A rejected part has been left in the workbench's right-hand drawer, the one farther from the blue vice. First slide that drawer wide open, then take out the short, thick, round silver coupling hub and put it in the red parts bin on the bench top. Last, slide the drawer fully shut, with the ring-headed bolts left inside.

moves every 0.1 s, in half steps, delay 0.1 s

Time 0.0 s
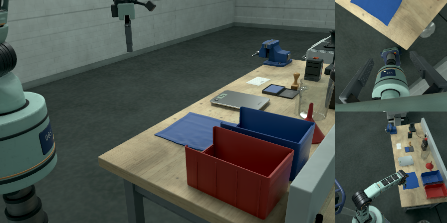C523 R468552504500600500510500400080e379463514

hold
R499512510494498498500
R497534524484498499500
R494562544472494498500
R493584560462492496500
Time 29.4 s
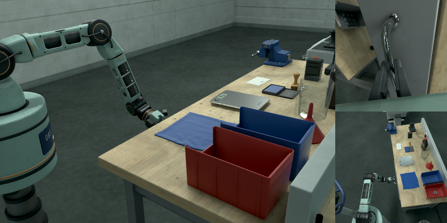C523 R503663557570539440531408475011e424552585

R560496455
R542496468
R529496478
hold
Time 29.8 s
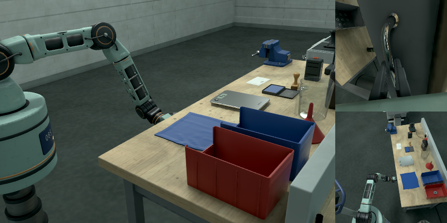C523 R513663548569539440531408475011e429555579

R506496498
hold
hold
R506496498500500498523
hold
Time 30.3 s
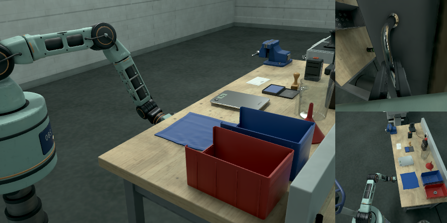C523 R513663548569539440531408475011e430555578

hold
hold
hold
hold
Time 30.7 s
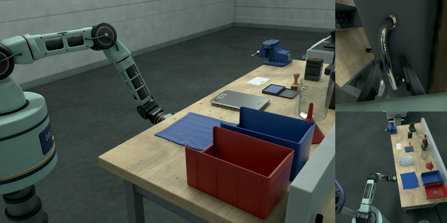C523 R514663548570539440530408475034e430555578

R487496511
R467484526
R444470545500500500509
R429458558
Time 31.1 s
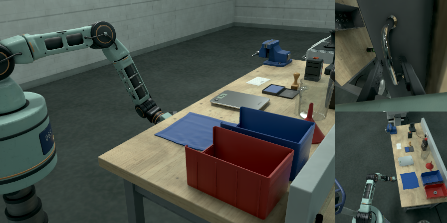C523 R511661550570539440530408475034e429554579

R425456564500500500533
R427458562
R439466551500502500536
R454474539
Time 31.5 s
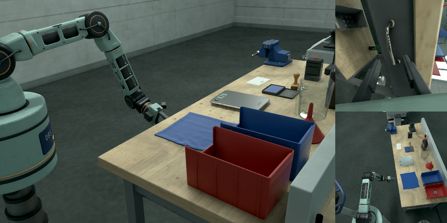C523 R498654561570539440530408475055e422544586

R469482526
hold
hold
hold
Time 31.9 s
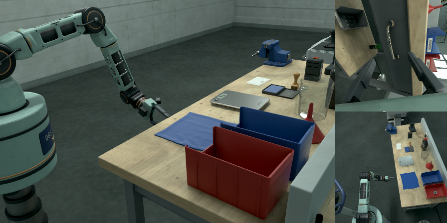C523 R493651566569539439530408475070e418540589

hold
hold
hold
hold
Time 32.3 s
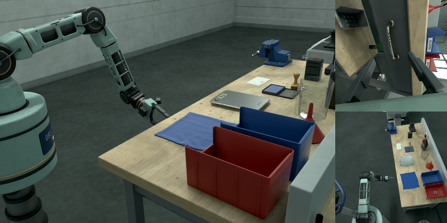C523 R493651566569539439530408475070e418540589

hold
hold
hold
hold
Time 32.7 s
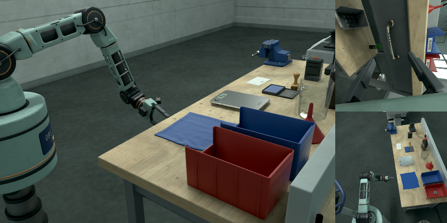C523 R493651566569539439530408475070e418540589

done
